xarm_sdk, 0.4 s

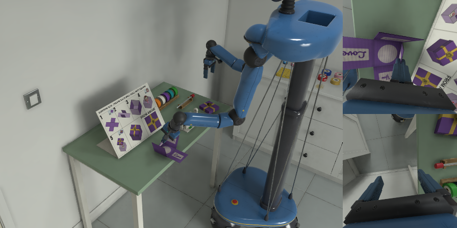R 571 -276 142, 0 0 -100, 0 100 0, 94. L 454 467 71, 46 0 -89, 89 -2 46, 0. Base. Camera -446 1758 1356, 45 -68 -57, -83 -56 1
right.set_servo_cartesian([571.3, -276.2, 142.2, 180.0, 0.0, 180.0])
right.set_gripper_position(850)
left.set_servo_cartesian([454.2, 467.1, 71.4, 152.8, -0.3, 88.8])
left.set_gripper_position(3)
base.move(0.0, 0.0, 0.0)

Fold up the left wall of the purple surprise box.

right.set_servo_cartesian([571.3, -276.1, 142.2, 180.0, 0.0, 180.0])
left.set_servo_cartesian([442.0, 468.1, 63.1, 142.4, -0.2, 88.8])
left.set_gripper_position(1)
